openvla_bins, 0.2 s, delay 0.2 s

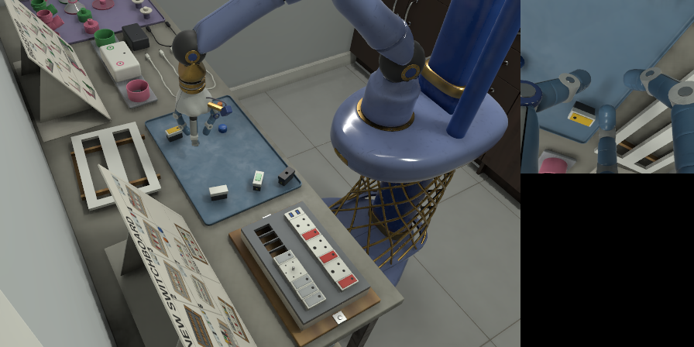R -162 -100 1182, -4 67 74, -85 37 -38, 35, tips 0 -26 147, 22 13 147, -22 13 146. Base. Camera 927, 5 -67 -74

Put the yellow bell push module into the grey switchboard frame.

109 113 151 128 127 126 63 128 128 128 128 128 128 128 128 128 128 128 128
